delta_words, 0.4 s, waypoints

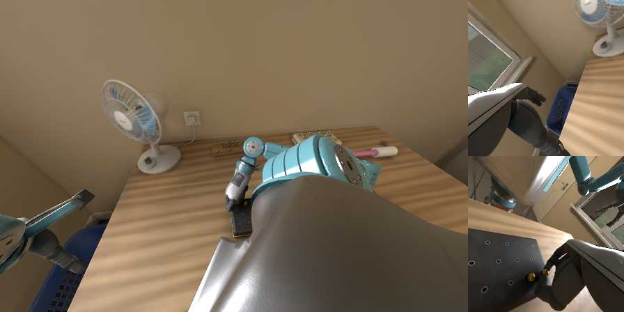R 7 512 305, -3 100 -5, -64 -6 -76, 2, tips 18 34 106, 19 58 108, 6 45 62. L -335 336 99, 0 100 0, 93 0 -38, 96, tips 15 12 123, 21 -106 124, 4 -106 125. Base. Head -68 42. Camera 562, 0 67 75, 100 0 0

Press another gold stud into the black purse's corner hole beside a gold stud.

R down 6 close 2t501504498i501494497m500500500 L tipaway 0 B500500500 E501500
